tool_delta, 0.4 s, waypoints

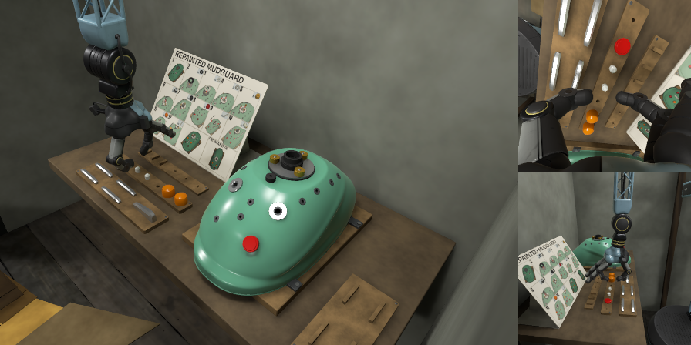R -294 549 823, 5 99 13, 38 -14 91, 36, tips 0 -31 158, 30 124 157, 0 29 160, -30 124 157. Base. Camera 626, 4 57 82, 100 -7 0

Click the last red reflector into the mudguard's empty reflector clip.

R575536534515500497501t500500501i500500500m500500500r500500500
